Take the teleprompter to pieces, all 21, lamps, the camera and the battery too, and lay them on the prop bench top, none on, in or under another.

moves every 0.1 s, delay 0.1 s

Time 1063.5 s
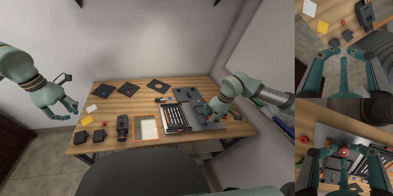C546 R585621338501600500402501520038t500473647i523513646m477514647e633560285 L419587320518598502598482510020t500518647i516491647m485491647e361538268 E494546

R500499499500553500500
R500499499500531500500
hold
hold
hold
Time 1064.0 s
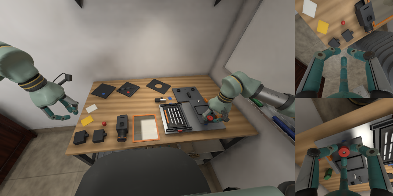C546 R586621338501600500428501569038t500473647i523513646m477514647e633562285 L419587320518598502598482510020t500518647i516491647m485491647e361538268 E494546

hold
Rt500504500i497498500m504497500
Rt500505500i496498500m505497500
Rt500505500m505497500
Rt500505500i496498500m505497499
Rt500505500i496498500m505497499
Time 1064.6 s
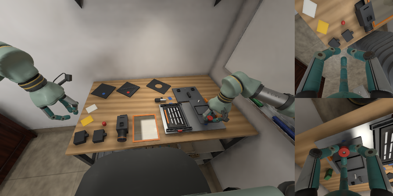C546 R585621338500600500428501569029t500478647i520512646m481511647e633562285 L419587320518598502598482510020t500518647i516491647m485491647e361538268 E494546

Rt500500499i496498500m501500500
Rt500503498i497498498m504498498
Rt500507497i493495496m509495496
Ri492495495m510494495
hold
hold
Ri492496497
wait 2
R500498499500497500500
R500498499500478500500
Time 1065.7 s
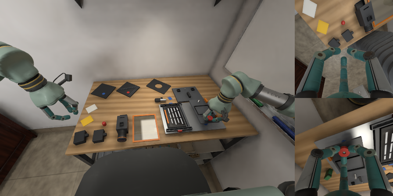C546 R586621338501600500428501569024t500480646i518511646m483510646e633562285 L419587320518598502598482510020t500518647i516491647m485491647e361538268 E494546

R500498499500456500500
R500498499500438500500
R500498499500429500500i492494496m509496496
R500498499500426500500
R500499498500425500500t500507497i491493495m511495495e500490502
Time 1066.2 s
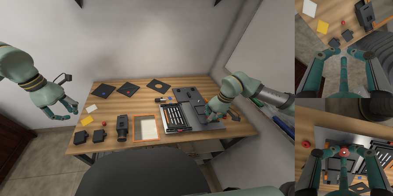C546 R585621338501600500401501513024t500481646i518511646m483509646e633561285 L419587320518598502598482510020t500518647i516491647m485491647e361538268 E494546

R500498498500425500500t500508497i490492495m512495495
R501498498500425500500t500509496i489492494m513494493
R501498498500425500500
R500499498500424500500m513494494
R500499498500424500500
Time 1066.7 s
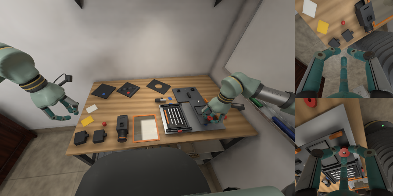C546 R586622337500600500436501423023t500481646i517510646m483510646e633558285 L419588320518598502598482510020t500518647i516491647m485491647e361538268 E494546

R500499498500424500500
R501500498500425500500
R501500499500425500500
R501499499500425500500
R501499499500425500500
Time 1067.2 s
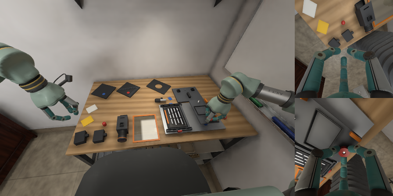C546 R586622337500600501531501405023t500481646i518510646m483510646e633556286 L419588320518598502598482510020t500518647i516491647m485491647e361538268 E494546

R501498499500425500500
R501499499500425500500
R501499499501425500500
R501499500501424500500
R501499500501424500500
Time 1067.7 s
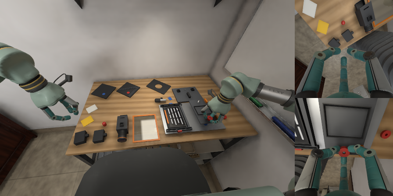C546 R586622337499600500597501475023t500480646i518510646m484509646e633554286 L419588320518598502598482510020t500518647i516491647m485491647e361538268 E494546

R501498500500424500500
R501498500500425500500
R500498500500425500500
R500499500500425500500
R500499499501428500500
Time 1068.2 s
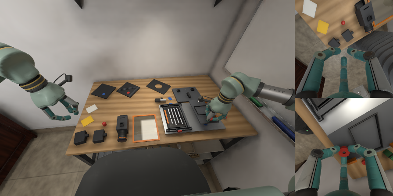C546 R586622338499600500573501568023t500480646i518510646m484509646e633552286 L419588320518598502598482510020t500518647i516491647m485491647e361538268 E494546

R500498499501447500500
R500496499500469500500
R500496499500487500500
Rt500508497i490495496m509495496
Rt500506498i492496497m507496497
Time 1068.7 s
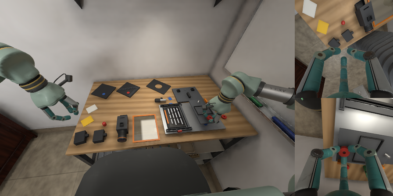C546 R586621338499600500525501597023t500480646i518510646m484509646e633551286 L419588320518598502598482510020t500518647i516491647m485491647e361538268 E494546

hold
Ri491496496
hold
hold
Rt500507497i491495496m509496496
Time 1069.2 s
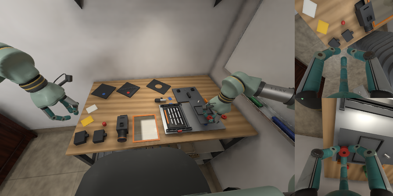C546 R586621338499600500524501597024t500480646i518511646m483509646e633551286 L419588320518598502598482510020t500518647i516491647m485491647e361538268 E494546

R499498499
hold
R499497498
R500496499
R501495499
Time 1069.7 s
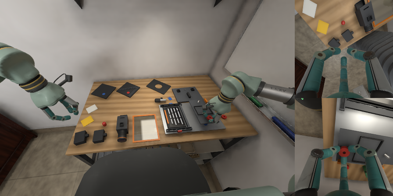C546 R586621338499600500524501597024t500481646i518511646m483510646e633550286 L419588320518598502598482510020t500518647i516491647m485491647e361538268 E494546

R501494499
R500494499
R500494499
R500494499
R500494500
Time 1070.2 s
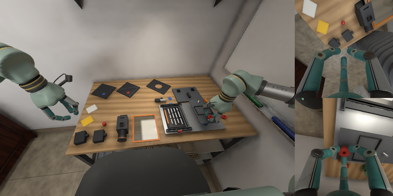C546 R586619338499600500524500597024t500481646i518510646m483510646e633550286 L419588320518598502598482510020t500518647i516491647m485491647e361538268 E494546

R500494500
R500495500
R499495499
R499495499
hold
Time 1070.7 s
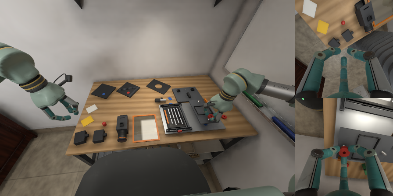C546 R586618338499600500525501597024t500481646i518510646m483510646e633549286 L419588320518598502598482510020t500518647i516491647m485491647e361538268 E494546

R499496499
hold
hold
R500498499
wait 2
R502498499500501500500
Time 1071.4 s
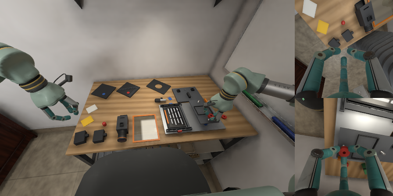C546 R586617338499600500524501597024t500481646i518510646m483510646e633549286 L419588320518598502598482510020t500518647i516491647m485491647e361538268 E494546

R504497499500504500500
R509496498500508500500
R512495498500512500500
R517494496500516500500
R520493495500520500500
